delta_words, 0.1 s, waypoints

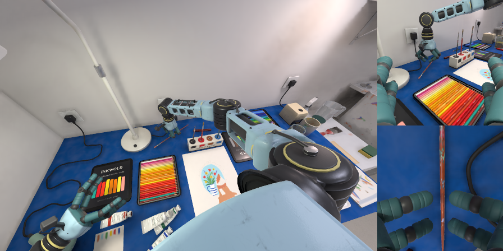R -106 628 479, 0 100 -1, -67 1 74, 15, tips 19 -15 108, 19 17 108, -19 16 108, -19 -16 108. L -273 464 114, 55 0 83, 83 0 -55, 112, tips 19 66 131, 19 -66 131, -19 -66 131, -19 66 131. Base. Head -34 49. Camera 657, 0 75 66, 100 0 0

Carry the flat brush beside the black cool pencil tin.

R right 1 down 3 near 1 ccw 1 open 1t500499501i500500501m500500501r500500501 L right 1 up 1 tipaway 0 B500500500 E501500
